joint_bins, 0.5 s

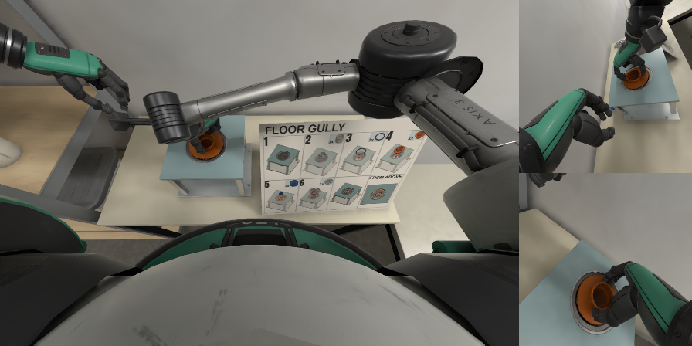R joints 85 -2 -99 99 -135 91 -76, 376 155 172, 0 0 -100, 100 -1 0, 51, tips 17 13 124, 24 78 125, 6 79 125, -10 43 56, -22 42 51. L joints 14 51 16 110 86 -100 -41, 401 342 274, 0 0 -100, -49 87 0, 18, tips 15 -30 125, 24 -63 125, 7 -63 126, -10 -40 66, -22 -39 59. Torso joints 337. Base. Head 0 62. Camera 82 0 572, 43 0 -90, 0 -100 0

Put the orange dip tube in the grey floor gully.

115 128 129 124 116 129 125 95 128 128 128 127 128 128 128 128 128 128 128 128 128 128 128 128 128 128 128 128 128 128 48 128 128 128 128 128 128 128 128 128 128 128 128 128 128 128 129 128 128 128 128 128
